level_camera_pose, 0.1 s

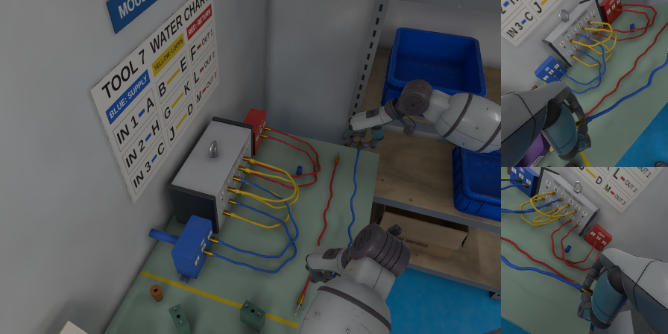R 361 866 905, 2 100 6, -95 0 31, 2, tips 23 41 133, 27 70 135, 9 55 79. L 191 866 409, 13 98 -16, 81 -20 -56, 0, tips 23 -44 133, 27 -73 135, 9 -56 79. Base. Camera 961, 0 73 68, 100 0 0
R590717476502600506405500531002t500500500i500500500m500500500 L548716352513598484581480444000t500500500i500500500m500500500 B500500500

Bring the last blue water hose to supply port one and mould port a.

R585710471502599510404500527000t504515493i502487493m500499500 L543709352511597480573479436000t503487494i502512494
